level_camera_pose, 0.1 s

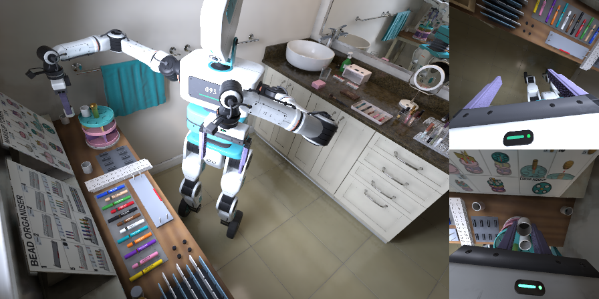R -660 748 994, -1 100 0, -51 -1 86, 38. L 54 608 588, 0 100 0, -92 0 39, 128. Base. Camera 961, 7 68 73, 99 -10 0
R335687499499600500449499586038 L513652397500600500408500539128 B500500500

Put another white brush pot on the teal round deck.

R348682495500600500444500583001
